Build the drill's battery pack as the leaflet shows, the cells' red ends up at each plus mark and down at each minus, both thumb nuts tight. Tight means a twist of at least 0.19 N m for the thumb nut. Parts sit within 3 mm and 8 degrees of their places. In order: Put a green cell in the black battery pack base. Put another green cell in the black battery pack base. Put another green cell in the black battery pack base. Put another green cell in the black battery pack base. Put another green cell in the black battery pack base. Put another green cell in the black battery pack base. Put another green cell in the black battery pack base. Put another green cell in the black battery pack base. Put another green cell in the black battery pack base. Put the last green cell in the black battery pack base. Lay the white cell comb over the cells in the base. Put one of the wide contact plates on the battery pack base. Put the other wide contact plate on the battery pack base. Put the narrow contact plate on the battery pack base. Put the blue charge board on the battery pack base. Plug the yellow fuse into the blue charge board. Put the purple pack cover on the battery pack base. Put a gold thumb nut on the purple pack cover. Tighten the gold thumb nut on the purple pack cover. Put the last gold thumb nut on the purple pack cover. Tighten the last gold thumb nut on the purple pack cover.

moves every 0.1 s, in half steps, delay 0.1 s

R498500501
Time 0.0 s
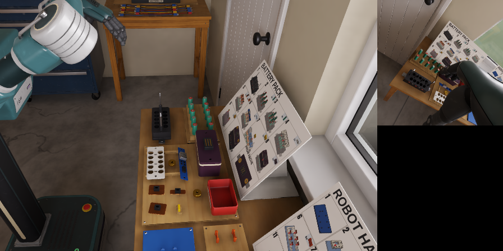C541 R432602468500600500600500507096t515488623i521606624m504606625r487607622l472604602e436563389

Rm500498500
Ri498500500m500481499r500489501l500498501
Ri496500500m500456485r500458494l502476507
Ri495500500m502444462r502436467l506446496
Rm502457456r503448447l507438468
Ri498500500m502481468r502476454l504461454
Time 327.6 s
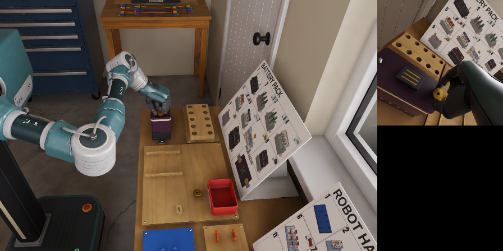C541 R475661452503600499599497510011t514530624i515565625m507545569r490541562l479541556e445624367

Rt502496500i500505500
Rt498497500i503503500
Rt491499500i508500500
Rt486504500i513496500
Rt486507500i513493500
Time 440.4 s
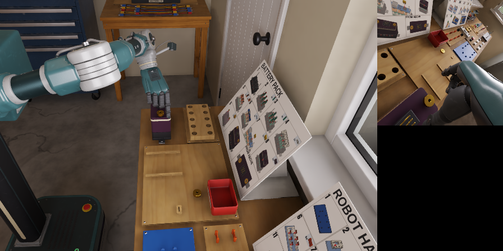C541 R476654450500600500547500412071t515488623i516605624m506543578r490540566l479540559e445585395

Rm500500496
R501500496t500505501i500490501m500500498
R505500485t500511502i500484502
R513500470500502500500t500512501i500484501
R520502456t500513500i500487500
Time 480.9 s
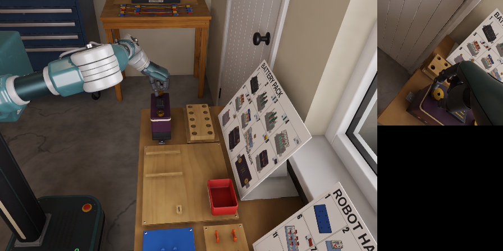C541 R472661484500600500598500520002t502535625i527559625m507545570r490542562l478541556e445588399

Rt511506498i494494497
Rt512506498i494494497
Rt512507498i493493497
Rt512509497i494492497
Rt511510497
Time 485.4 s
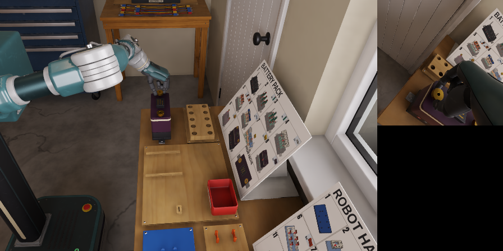C541 R472661484500600500598500521010t512530625i516564626m507545570r490542562l478541556e445588399

Rt503498500i499502500
Rt502496500i499504500
Rt499496499i500503499
Rt492498499i506501499
Rt486503500i513497500
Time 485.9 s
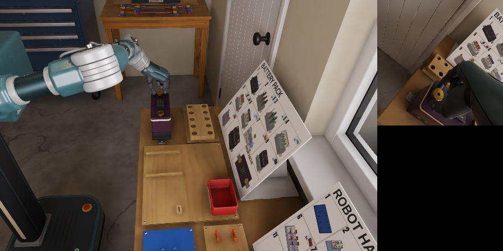C541 R472661484500600500598500521015t515526624i515568625m507545570r490542562l478541556e445588399

Rt484507500i515494500
Rt490509500i510492500
Rt498509500i502492499
Rt506510499i496490498
Rt509510499i494490498
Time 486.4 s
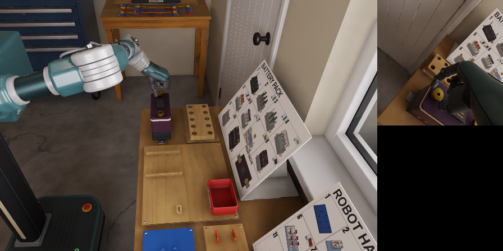C541 R472661484500600500598500520002t500535624i530560625m507545570r490542562l478541556e445588399

Rt509506499i495493498
Rt509506499i495494498
Rt509505499
Rt510506499i494494498
Rt512506498i494494497
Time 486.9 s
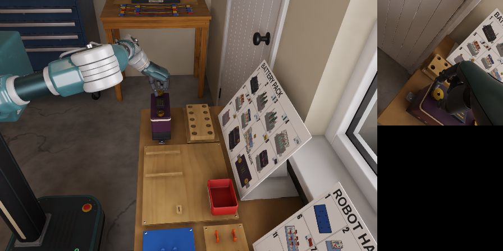C541 R472661484500600500598500520004t503534624i526560626m507545570r490542562l478541556e445588399

Rt512507498i493494497
Rt512508497i494492497
Rt511510497i495491497
hold
Rt504500500i498501500
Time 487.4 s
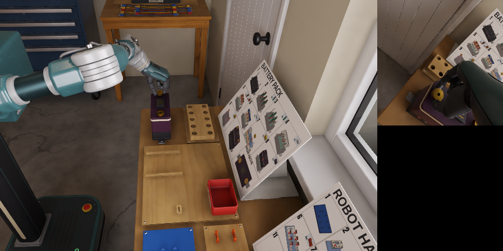C541 R472661484500600500598500521010t513529625i516565626m507545570r490542562l478541556e445588399

Rt502497500i499504500
Rt500496500
R498500501t495497500i504502500
Rt489501500i511499500
Rt484506500i515495500
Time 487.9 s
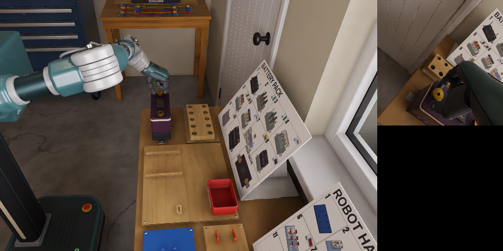C541 R472661484500600500598500520016t513526625i517569626m507545570r490542562l478541556e445588399

Rt486508499i513493499
Rt494509499i505492499
Rt503510499i498490498
Rt509511499i494489498
Rt510507500
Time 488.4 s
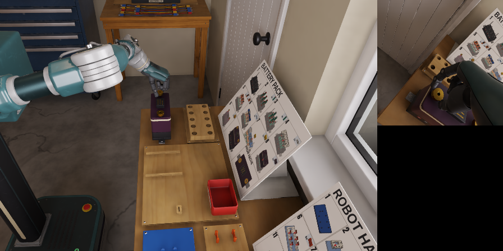C541 R472662484500600500598500520001t500536624i529558625m507545570r490542562l478541556e445588399

Ri495494499
Rt510505500i495495498
Rt510505498i494495497
Rt511506498i494494497
Rt511507497i494494497
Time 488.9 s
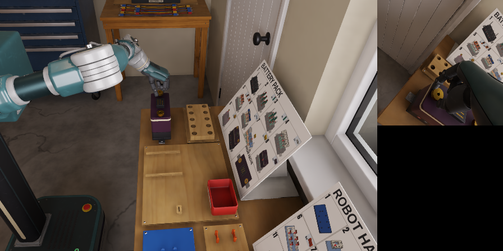C541 R472661484500600500598500521005t505533625i524561626m507545570r490542562l478541556e445588399

Rt511508497i494493497
Rt510509497i495492497
Rt509510497
Rt504500500i498501500
Rt503497500i499503500
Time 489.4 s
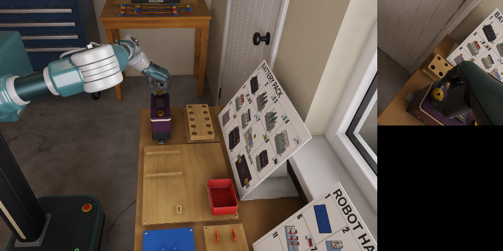C541 R472662484500600500598500520009t515530624i516564625m507545570r490542562l478541556e445588399

Rt502495500i499505500
Rt498496500i501503500
Rt491499500i508501500
Rt485504500i514496500
Rt484508500i514493500
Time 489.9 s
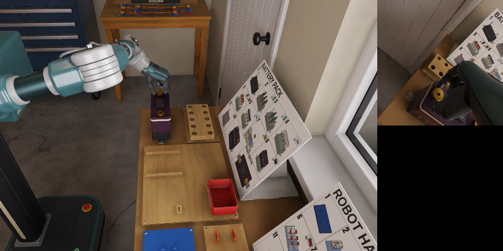C541 R472661484500600500598500521016t513526624i517569626m507545570r490542562l478541556e445588399

Rt491509500i508492500
Rt500510499i500491499
Rt507511499i495490498
Rt508510499i494490497
Rt509505500i496494498
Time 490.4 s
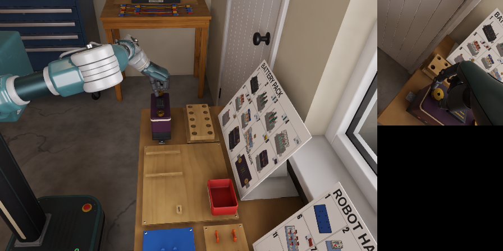C541 R472662484500600500598500520000t501536624i528558625m507545570r490542562l478541556e445588399

Rt509505499i496494498
Rt510505499i495495498
Rt511505498i494495497
Rt511506498i493494497
Rt512507497i494493497
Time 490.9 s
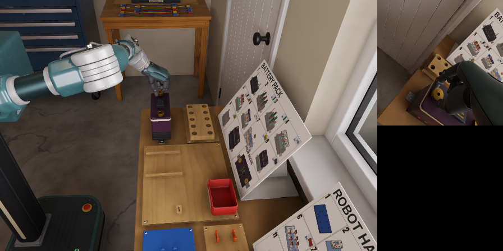C541 R472662484500600500598500521005t505533624i524562626m507545570r490542562l478541556e445588399

Rt511508497i494492497
Rt510510497
Ri498491498
Rt504499500i499502500
Rt502496500i499504500
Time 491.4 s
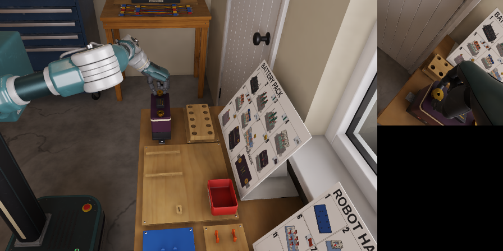C541 R472662484500600500598500521010t515530624i515565626m507545570r490542562l478541556e445588399

Rt500495500i500504500
Rt494497500i506502500
Rt487502500i512498500
Rt484507500i515494500
Rt488509500i511492500
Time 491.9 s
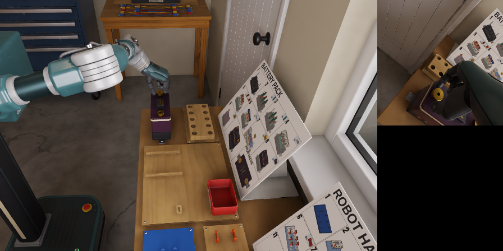C541 R472661484500600500598500520014t507527625i523568626m507545570r490542562l478541556e445588399

Rt496509499i503492499
Rt505510499i497490498
Rt509510499i494489497
Rt509506500i495493498
Rt509506500i495494498
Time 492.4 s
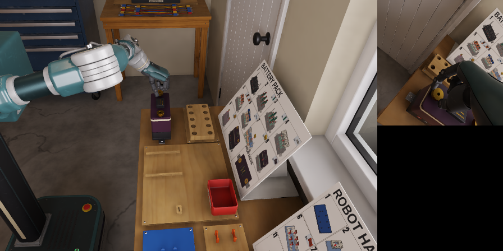C541 R472662484500600500598500520001t501536624i529558625m507545570r490542562l478541556e445588399

Rt510505499i495494498
Rt510505498i494494497
Rt512506498i494494497
Rt512507498i493493497
Rt512508497i494492497
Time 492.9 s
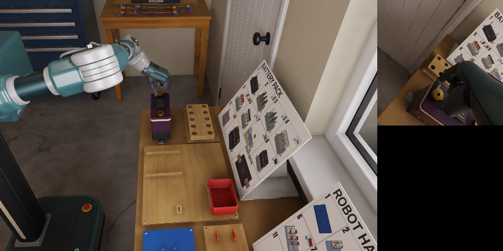C541 R472662484500600500598500521008t507531624i522563626m507545570r490542562l478541556e445588399

Rt511509497i495491497
Rt510511497
Rt505500500i498500500
Rt503497500i499503500
Rt501496500i499504500
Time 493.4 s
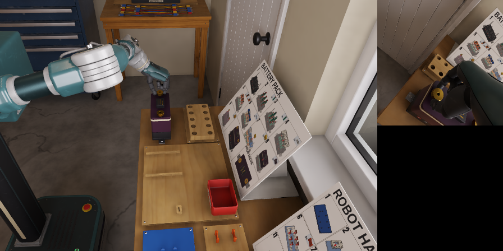C541 R472662484500600500598500521013t516528625i515567626m507545570r490542562l478541556e445588399

Rt496497500i502503500
Rt489500500i509500500
Rt484505500i514495500
Rt486508500i514492500
R498500501t493509499i507492499
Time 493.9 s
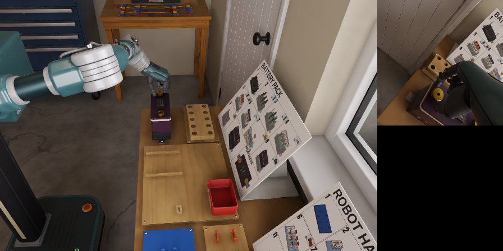C541 R472661484500600500598500520011t501529625i528565626m507545570r490542562l478541556e445588399

Rt502510499i499491498
Rt507511499i494490498
Rt510507500
hold
Ri496494498
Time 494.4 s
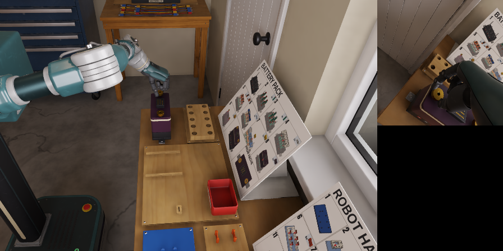C541 R472661484500600500598500520002t502535625i528559626m507545570r490542562l478541556e445588399

Rt510506498i495495497
Rt511506498i494495497
Rt511507497i493494497
Rt511508497i493493497
Rt510509497i494492497
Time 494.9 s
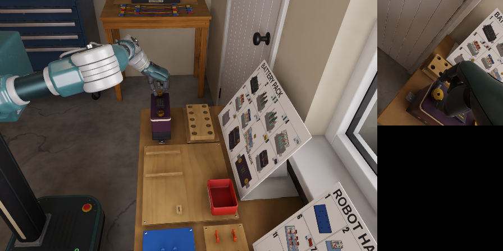C541 R472662484500600500598500521008t509531624i520563626m507545570r490542562l478541556e445588399

Rt509510497
Rt505500500i498501500
Rt503498500i499503500
Rt502495500i499505500
Rt499496500i501503500
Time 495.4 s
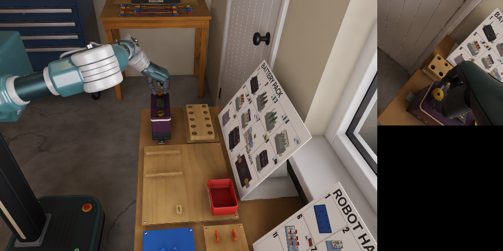C541 R472662484500600500598500521013t516528624i515567625m507545570r490542562l478541556e445588399

Rt492498500i506501500
Rt486503500i513497500
Rt484507500i514493500
Rt490509500i510492500
Rt498509499i502492499
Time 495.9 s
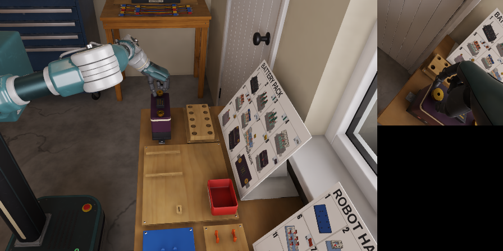C541 R472662484500600500598500520008t499531625i530563626m507545570r490542562l478541556e445588399

Rt506511499i496490498
Rt509510499i494490498
Rt509506500i496494499
Ri496494498
Rt509505499i495495497
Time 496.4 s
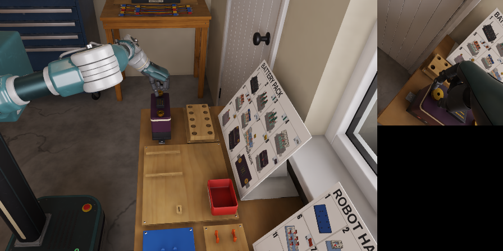C541 R472661484500600500598500520001t502535625i527558626m507545570r490542562l478541556e445588399

Rt510505498i494495497
Rt512506498i494495497
Rt512507497i494494497
Rt512508497i494493497
Rt510509497
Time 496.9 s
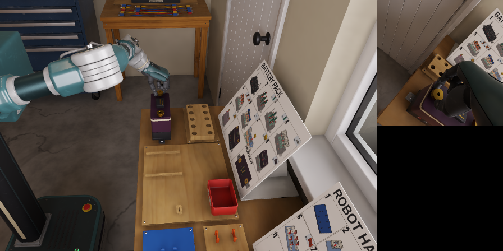C541 R472662484500600500598500521009t510531624i519564625m507545570r490542562l478541556e445589399

Rt508510497i497491498
Rt504499500i498501500
Rt503496500i498504500
Rt501495500i499504500
R498500501t495497500i504502500
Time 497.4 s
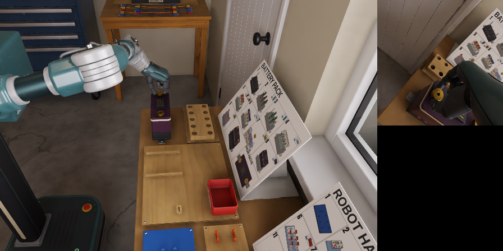C541 R472662484500600500598500521014t516527624i515568625m507545570r490542562l478541556e445588399

Rt488501500i510499500
Rt484506500i515495500
Rt487508500i513493500
Rt495509499i506492499
Rt503510499i498490498
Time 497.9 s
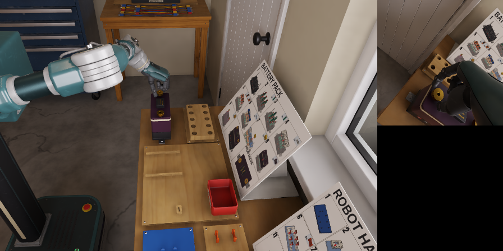C541 R472662484500600500598500520006t499533624i531562626m507545570r490542562l478541556e445589399

Rt508511499i494489498
Rt509507500i494493498
Rt509506500
Rt509506499
Rt510506499i495494498
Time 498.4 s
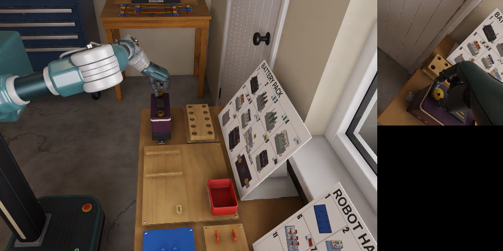C541 R472662484500600500598500520002t502535625i527559625m507545570r490542562l478541556e445589399

Rt511506498i494494497
Rt512506498i493494497
Rt513507497i494493497
Rt512509497i494492497
Rt510510497
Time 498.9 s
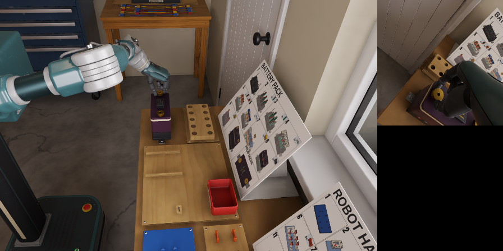C541 R472662484500600500598500521010t511529624i518564626m507545570r490542562l478541556e445589399

Rt505500500i497500500
Rt503498500i499503500
Rt501496500i499504500
Rt498497500i502503500
Rt491500500i508500500
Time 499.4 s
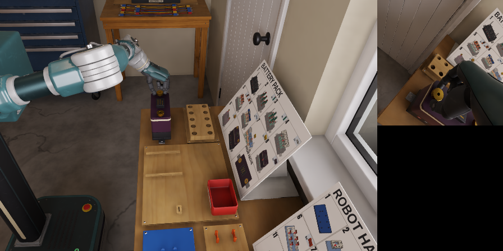C541 R472662484500600500598500520016t516526625i515569626m507545570r490542562l478541556e445589399

Rt485504500i513496500
Rt485508500i514493500
Rt491508499i508492499
Rt500510499i501491499
Rt507510499i496490498
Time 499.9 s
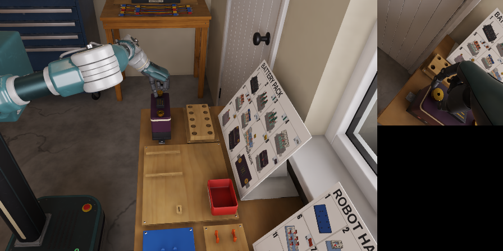C541 R472662484500600500598500520003t499534624i530560625m507545570r490542562l478541556e445589399

Rt508510499i494490498
Rt509506500i495494498
Rt509506500
Rt510505499i495495497
Rt511506498i495495497
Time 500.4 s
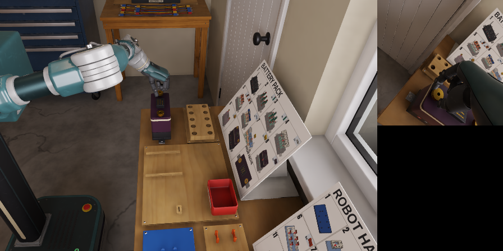C541 R472662484500600500598500521003t503534625i526559626m507545570r490542562l478541556e445589399

Rt512506497i494494497
Rt512507497i494493497
Rt511509497i494493497
Rt509510498i495492498
Ri498491498
